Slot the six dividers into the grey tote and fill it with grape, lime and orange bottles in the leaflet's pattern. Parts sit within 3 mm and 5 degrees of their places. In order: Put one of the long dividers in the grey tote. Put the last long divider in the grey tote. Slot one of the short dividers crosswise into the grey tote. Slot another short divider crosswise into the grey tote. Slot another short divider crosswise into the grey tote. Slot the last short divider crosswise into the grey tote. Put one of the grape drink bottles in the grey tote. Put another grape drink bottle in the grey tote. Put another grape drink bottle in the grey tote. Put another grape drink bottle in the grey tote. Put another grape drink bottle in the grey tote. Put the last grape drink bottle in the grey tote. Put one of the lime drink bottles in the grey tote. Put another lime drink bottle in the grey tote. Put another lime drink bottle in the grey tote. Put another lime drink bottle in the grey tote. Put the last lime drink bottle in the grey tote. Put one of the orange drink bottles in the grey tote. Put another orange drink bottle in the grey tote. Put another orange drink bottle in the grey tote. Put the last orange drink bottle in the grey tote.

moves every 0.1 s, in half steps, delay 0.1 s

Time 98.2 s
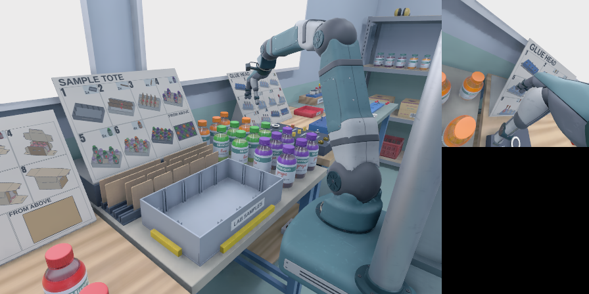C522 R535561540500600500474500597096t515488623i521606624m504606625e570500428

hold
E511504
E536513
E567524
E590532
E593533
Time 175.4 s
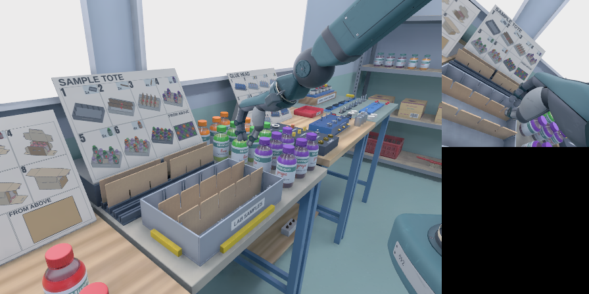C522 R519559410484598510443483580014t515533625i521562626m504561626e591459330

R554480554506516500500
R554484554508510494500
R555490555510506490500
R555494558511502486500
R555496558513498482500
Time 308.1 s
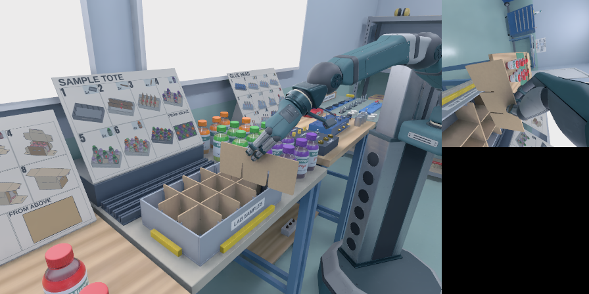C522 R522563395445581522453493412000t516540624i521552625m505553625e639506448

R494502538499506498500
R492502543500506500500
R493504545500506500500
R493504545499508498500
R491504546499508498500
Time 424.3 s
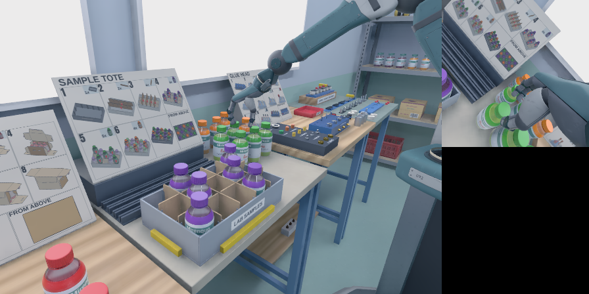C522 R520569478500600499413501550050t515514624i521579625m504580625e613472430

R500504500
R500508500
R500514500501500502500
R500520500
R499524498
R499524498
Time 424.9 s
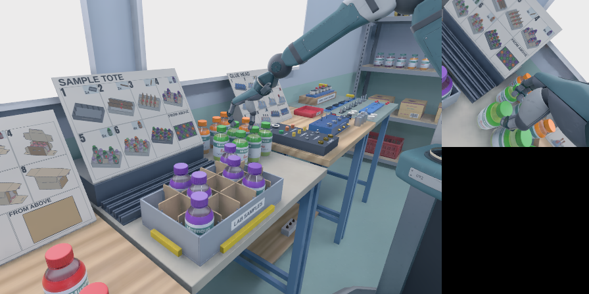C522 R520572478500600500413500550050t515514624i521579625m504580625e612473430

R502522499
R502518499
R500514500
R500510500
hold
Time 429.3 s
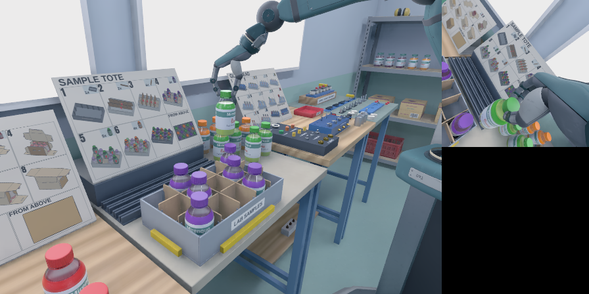C522 R504539453500600500405500531028t515525624i522568625m504567625e615469419

R456498428500486500500
R454496428501486502500
R456498428501486502500
R456498426498488501500
R456496428498488501500
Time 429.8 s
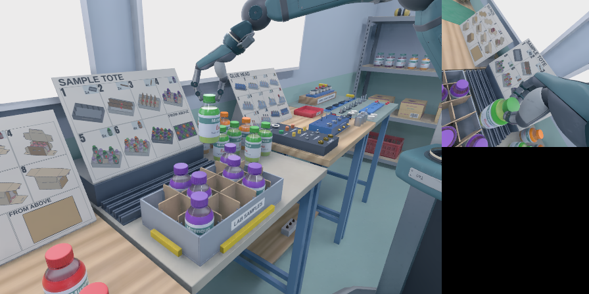C522 R492539433500600501402500518028t515525624i522568625m504567625e607473415

R454496428500488500500
R456498428500486500500
R454498428501488502500
R454498428499488503500
R456498426500488500500
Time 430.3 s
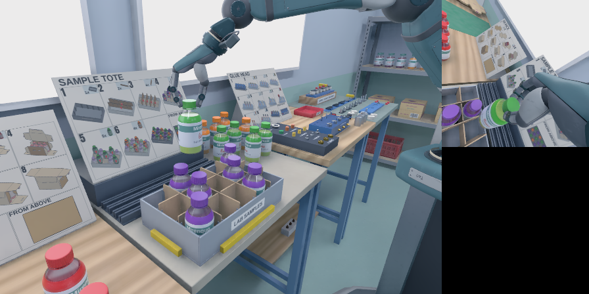C522 R480538414500600500400500506028t515525624i522568625m504567625e597480410

R456500426500488500500
R457502430499490503500
R461508437499492503500
R466514446500492500500
R475526462500494500500
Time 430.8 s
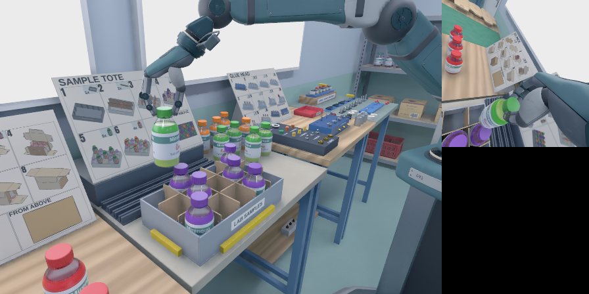C522 R469539396500600500400500496028t515525624i522568625m504567625e586491404

R486536477
R497536490
R501534496
R499534498
R500532500
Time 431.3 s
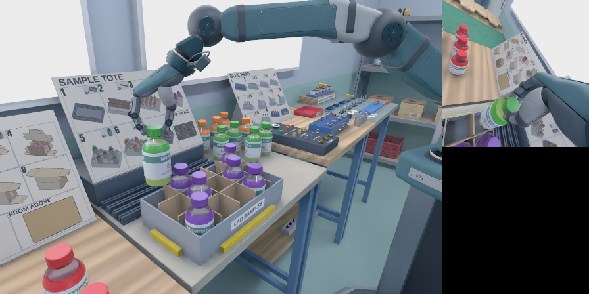C522 R465550390500600500400500493028t515525624i522568625m504567625e582497402

R501522502
R503512501
R500504500
hold
hold
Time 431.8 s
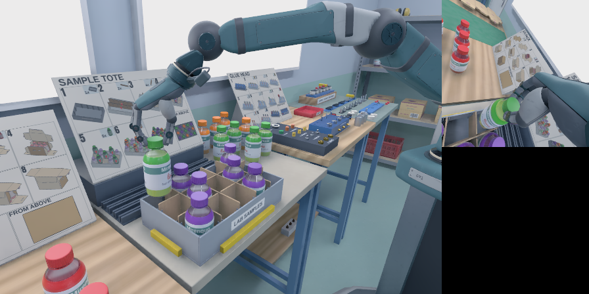C522 R465555390500600500400500494028t515525624i522568625m504567625e582497402

hold
R503500501
R505504503
R505506503
R503506503
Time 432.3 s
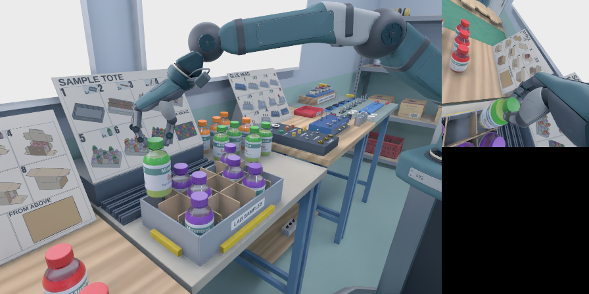C522 R465555390500600500400500494028t515525624i522568625m504567625e582497402

R501510502
R500510500i498485496m501492497
R500508500
R502508499
R502510499
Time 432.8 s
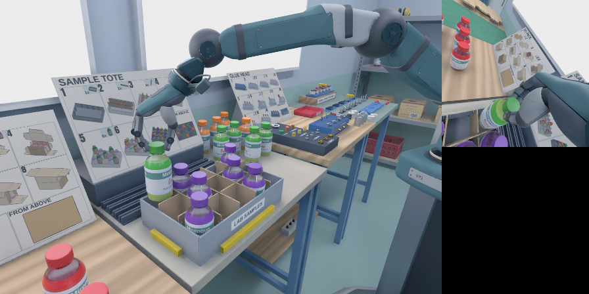C522 R465558390500600500400500494028t515525624i521568625m504567625e582497402

R500508500
R500508500
R501510502
R503510501
R502508499
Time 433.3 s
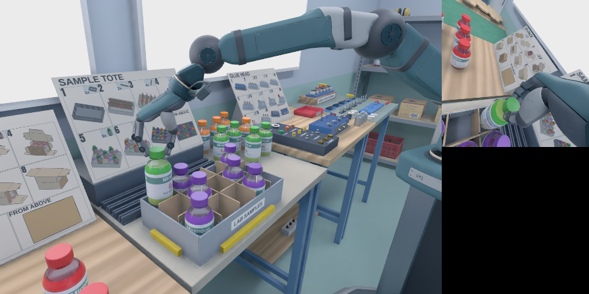C522 R465561390500600500400500494028t515525624i521568625m504567625e582497402

R500508500
R500510500
R500510500
R502508499
R502510499
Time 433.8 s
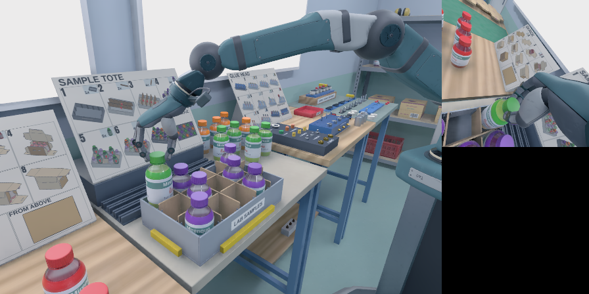C522 R465564390500600500400500494028t515525624i521568625m504567625e581498402

R500510500
R500510500
R500508500
R501508502
R501508502
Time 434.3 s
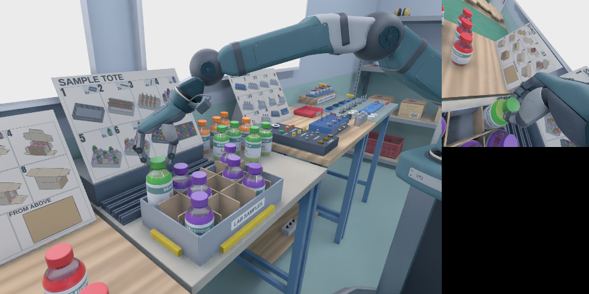C522 R466568390500600500400500494028t515525624i521568625m504567625e581499402

R500508500
R500508500
R502508499t501520495
R502508499
R500508500
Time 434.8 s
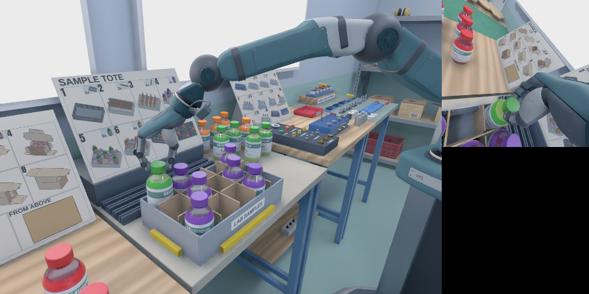C522 R466571390500600500400500494028t515524624i521568625m504567625e580499402

R500510500
R500510500
R502508499
R500508500
R501510502
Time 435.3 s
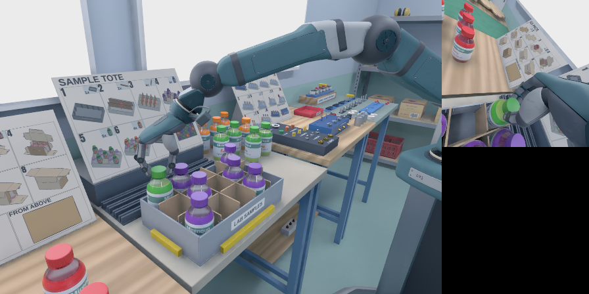C522 R466574390500600500400500494028t515524624i520567625m504567625e580500402

R501510502
R502508499
R502506499
R500504500
R500504500
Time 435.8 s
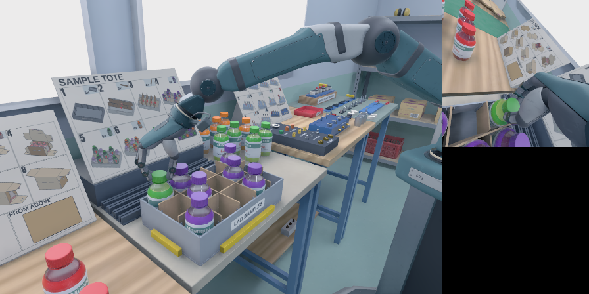C522 R466577390500600500400500494028t515524624i520567625m504567625e580501402

R500502500
R500502500
R500506500
R500508500
R500498500
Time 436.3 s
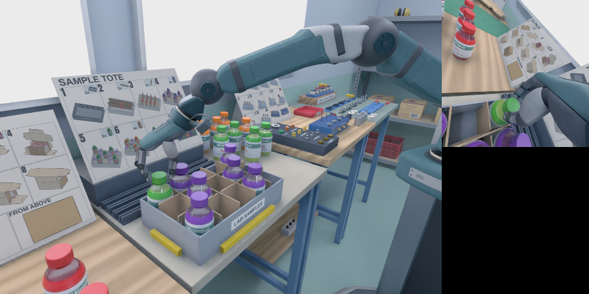C522 R465577390500600500400500494028t514524624i520567625m504567625e579502402

hold
hold
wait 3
R502500499t501514497i500491498m500496499
Rt500503500i500498500m500499500
Rt500498500i500501500m500501500
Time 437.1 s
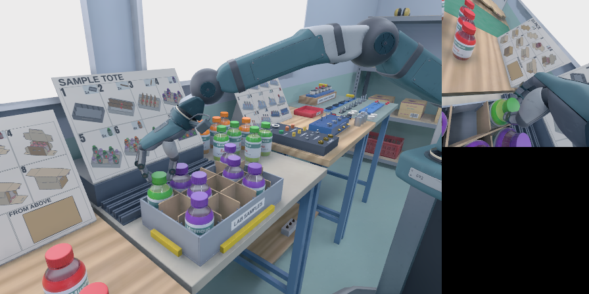C522 R466577390500600500400500494028t514524625i521568626m504567625e579501402

Rt500497500i500503500m500503500
Rt500494500i500507500m500507500
Rt501490499i500512499m500513499
Rt501493500i500508500m500509500
Rt501497500i500504500
hold
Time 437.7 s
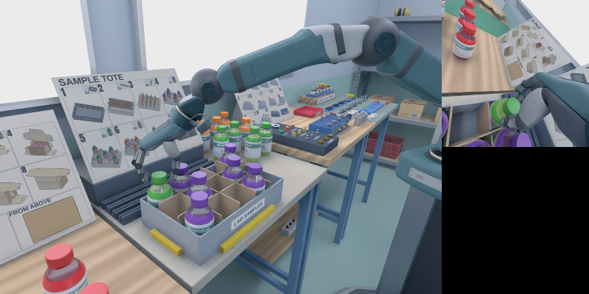C522 R466577390500600500400500494050t515514624i521579625m504579625e579501402

Rt500501500
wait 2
R500496500
R500490500
R500480500
R500470500
R500460500
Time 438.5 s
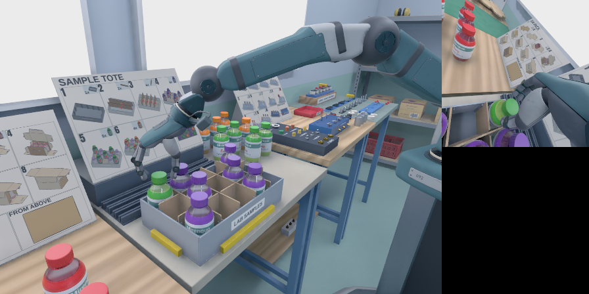C522 R466574390500600500400500494051t515514624i521580626m504580625e580500402

R501452504
R508448518500502500500
R514452538500506500500
R524472562500510500500
R532490580500512500500
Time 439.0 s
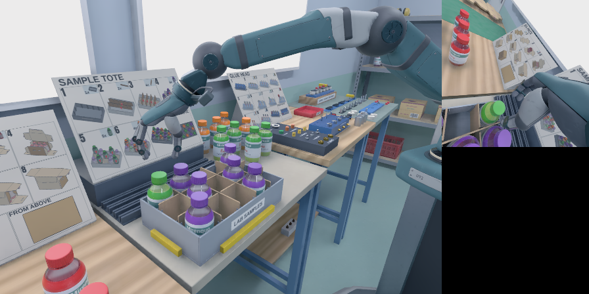C522 R467563394500600500400500496051t515514624i521580626m504580625e583495403

R534498588500514500500
R535500590500514500500
R535502592500514500500
R535502592499514498500
R535500592499514498500
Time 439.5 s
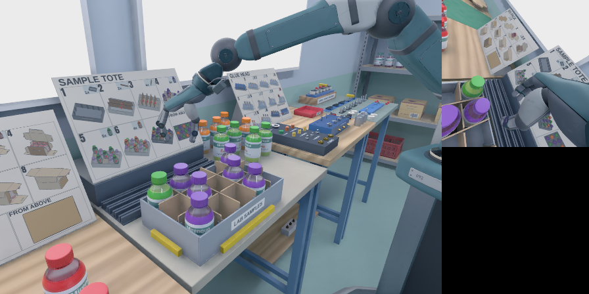C522 R476562417499600500400499509051t515514624i521580626m504580625e590486412

R535500592500514500500
R535500592500516500500
R536500594500516500500
R534500594500516500500
R534498594500516500500
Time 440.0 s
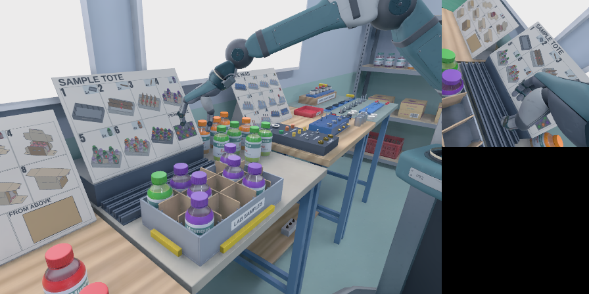C522 R486562444499600500403499525051t515514624i521580626m504580625e597482421

R534500594501516497500
R534500594501516497500
R535500592500516500500
R535500592500516500500
R536500594502516499500
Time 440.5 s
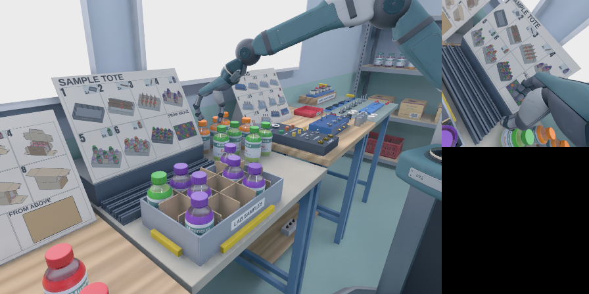C522 R493562466500600500407500538051t515514624i521580626m504580625e599481428

R535502592502516499500
R535508585500514500500
R532514576500512500500
R520524548500508500500
R509532520
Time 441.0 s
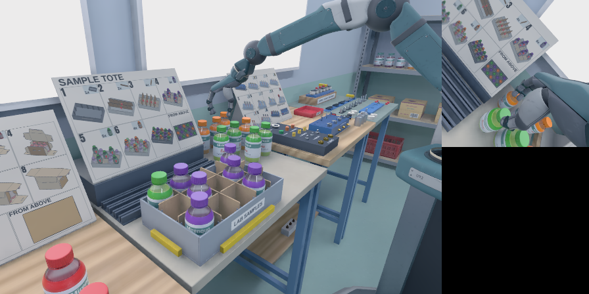C522 R502563489500600500414500550051t515514624i521580626m504580625e601483436

R502528506
R501518502
hold
R502502499
hold
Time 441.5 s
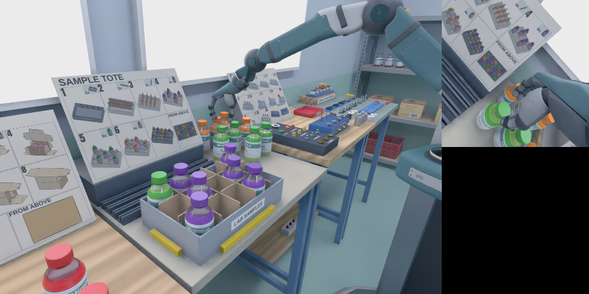C522 R503569492500600500414500551051t515514624i521580626m504580625e600485438

hold
R500504500
R500508500
R499516498
R499522498
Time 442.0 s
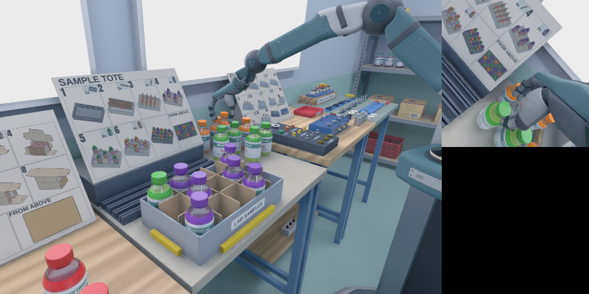C522 R503570492500600500414500551051t515514624i521580626m504580625e600485438

R500524500
R500522500
R500520500
R500518500
R500514500
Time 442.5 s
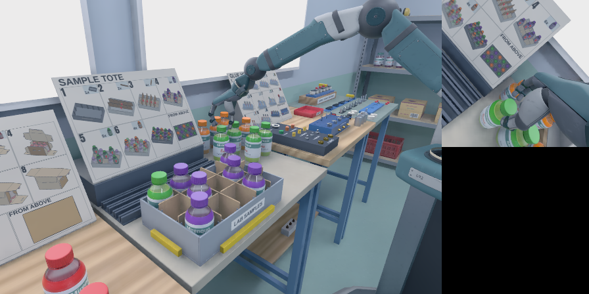C522 R503576491500600500414500551051t515514624i521580626m504580625e599487439

R500510500
hold
hold
hold
Rt500505500i500495500m500495500
hold
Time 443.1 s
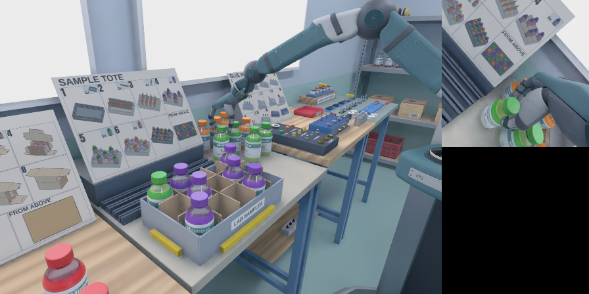C522 R503578492500600500414500551051t515514624i521580626m504580625e598488439

Rt500505500i500494500m500495500
Rt500504500i500494500m500495500
Rt500504500i500494500m500495500
Rt500504500i500494500m500495500
Rt500504500i500499500m500495500
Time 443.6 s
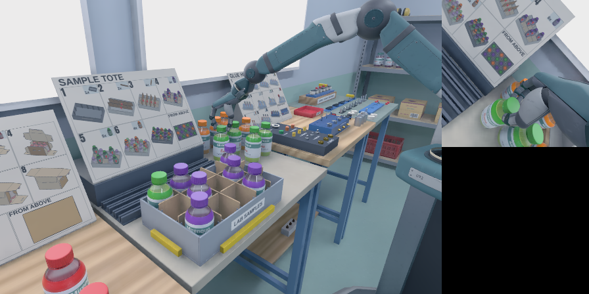C522 R503578492500600500414500551035t515521625i521571626m504572625e598488439

Rt500502500m500495500
Rt500500499m500494500
Rt500508498i500492498m500498499
Rt501515497i500489498m500497498
hold
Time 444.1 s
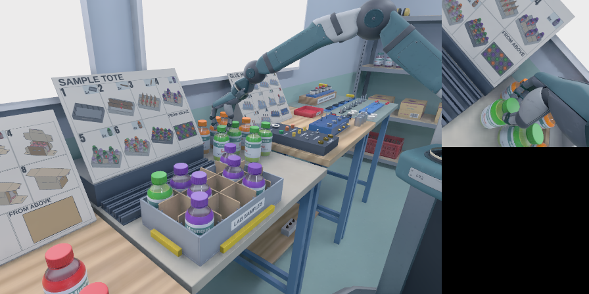C522 R503578492500600500414500551030t515522624i521569625m504567626e598488439

Rt501516496i500490497m501496498
hold
R500498500
R500490500t501514497
R500482500
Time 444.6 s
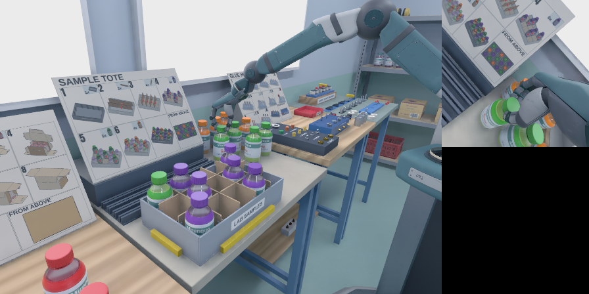C522 R503578492500600500414500551029t515524624i522568625m505568625e598488439

R500468500t501516496i499488497m500494498
R502452499t502519495i499487497
R502436499t502521494i499486496m500493497
R502432499m500493498
R500434500
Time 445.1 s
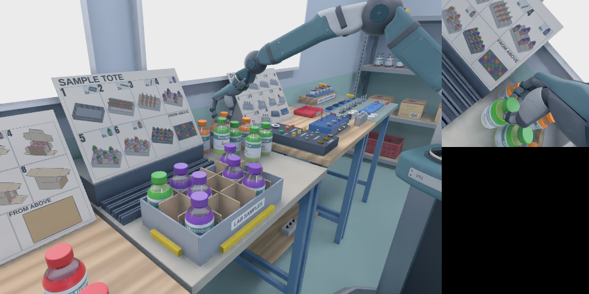C522 R503569491500600500414500551028t515524624i522568625m504567625e601484438

R500436500
R499434498
R500434494500498500500
R499436484
R498438473500496500500
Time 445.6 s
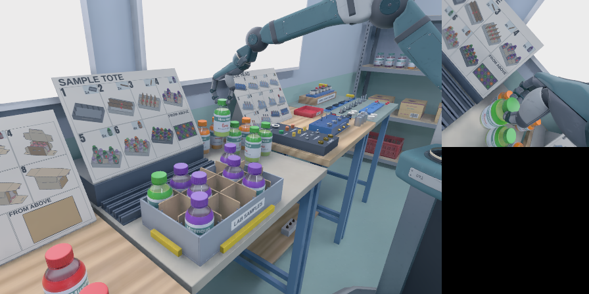C522 R503551491500600500414500551028t515524624i522568625m504567625e604480435

R497448459500494500500
R495460443500490500500
R495474432500490500500
R494486427500488500500
R492492421500488500500
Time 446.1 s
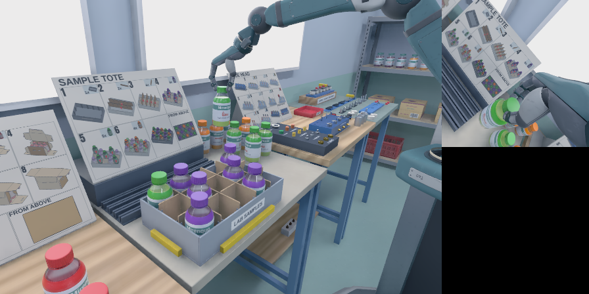C522 R502539479500600500411500545028t515524624i522568625m504567625e608475429

R491494419500486500500
R493496418500486500500t503520494i498486496
R492498416500486500500
R492498416497486499500
R492498416497486499500
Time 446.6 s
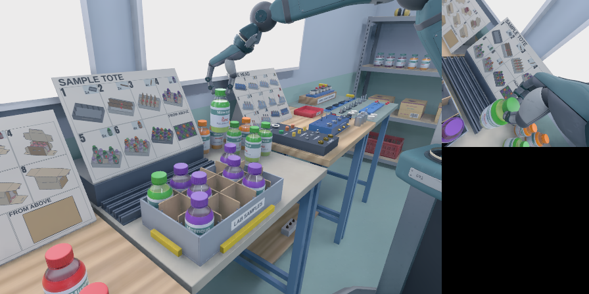C522 R501539457499600501406499533028t516524624i521568625m504567625e611471421

R494498416500486500500
R495498418500486500500
R494504422500488500500
R495516430498488501500
R494524449500492500500
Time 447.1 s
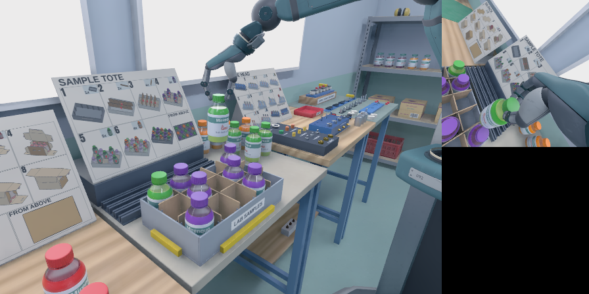C522 R499539436500600500402500521028t516524624i521568625m504567625e613469415

R498532467500494500500
R499536484
R499536492
R499534496
R499532498
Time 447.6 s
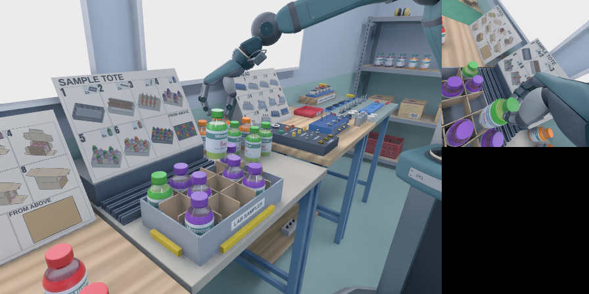C522 R499548428500600500401500516028t516524624i521568625m504567625e612470413

R500526500
R500516500
R503510501
Rt501520495
R500498500
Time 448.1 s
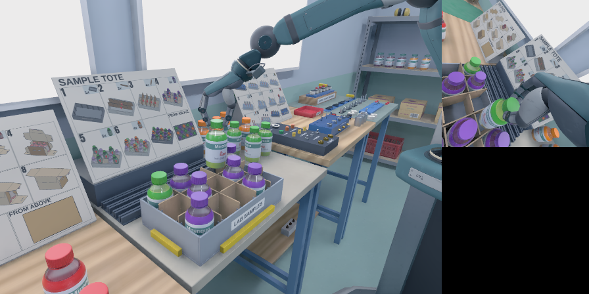C522 R499555428500600500401500516028t516524624i521568625m504567625e610471414

hold
hold
R501500502
R501504504
R499508504
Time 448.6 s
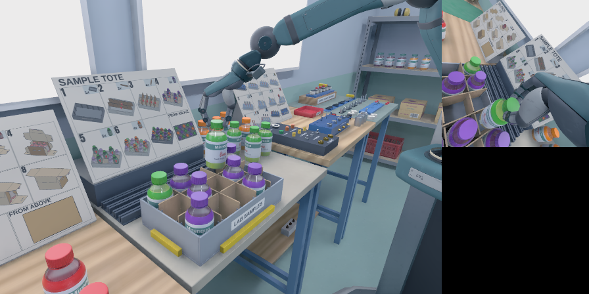C522 R499555428499600500401499516028t516524624i521568625m504567625e610471414

R499508503
R500508500
R502508499
R500508500
R500510500
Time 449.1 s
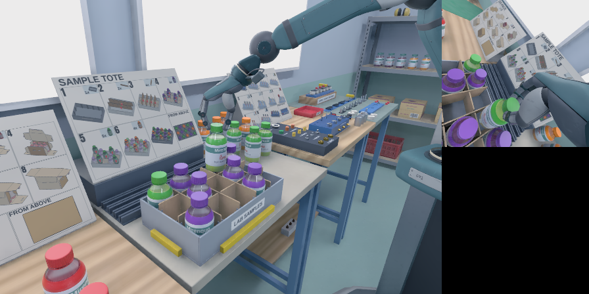C522 R499558429500600500401500516028t516524624i521568625m504567625e609472414

R500510500
R502508499
R502508499
R500510500
R500510500
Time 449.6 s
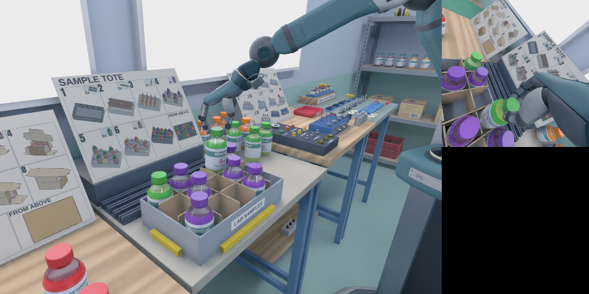C522 R499561429500600500401500516028t516524624i521568625m504567625e608472414

R500508500
R500508500
R500510500
R500510500t500520494
R500508500
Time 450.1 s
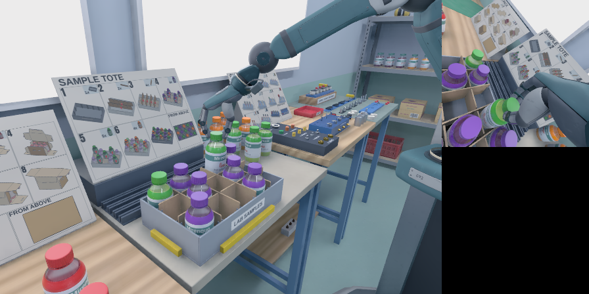C522 R498564429500600500401500516028t516524624i521568625m504567625e606473414

R501508502
R501508502
R500508500
R500510500
R500510500
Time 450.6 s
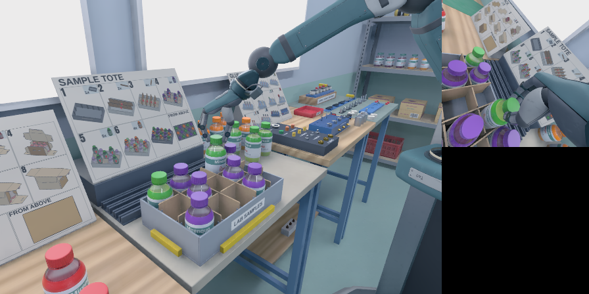C522 R498567429500600500401500516028t515524624i521568625m504567625e605474415

R500508500
R502508499
R502510499
R500510500
R500508500
